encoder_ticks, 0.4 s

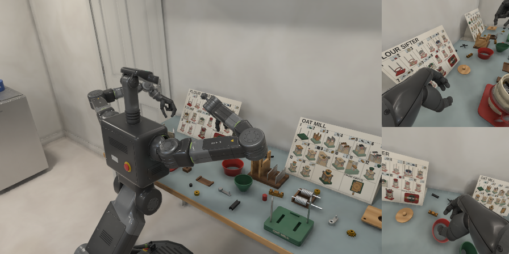R joints 115 60 -88 133 -105 80 -83, 417 -163 261, 9 33 -94, 97 -26 0, 18, tips 15 24 124, 15 70 126, 6 43 74, -10 40 66, -21 39 59. L joints 102 75 -92 101 122 -61 -2, 441 276 198, -26 -38 -88, -85 53 2, 22, tips 15 -28 124, 23 -65 125, 6 -65 125, -10 -40 66, -21 -40 59. Torso joints 267. Base. Camera -654 -1059 991, 61 64 -46, 70 -71 -6
3355,2731,1048,3558,848,2957,1104,18,15,24,124,15,70,126,6,43,74,-10,40,66,-21,39,59,3204,2899,997,3201,3440,1354,2021,22,15,-28,124,23,-65,125,6,-65,125,-10,-40,66,-21,-40,59,267,0,0,2048

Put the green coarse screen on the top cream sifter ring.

3356,2731,1048,3557,848,2957,1104,18,15,24,124,15,69,125,6,44,74,-10,41,65,-21,39,59,3149,2928,1011,3084,3476,1343,1902,22,15,-28,124,23,-65,125,6,-65,125,-10,-40,66,-21,-40,58,267,0,0,2048
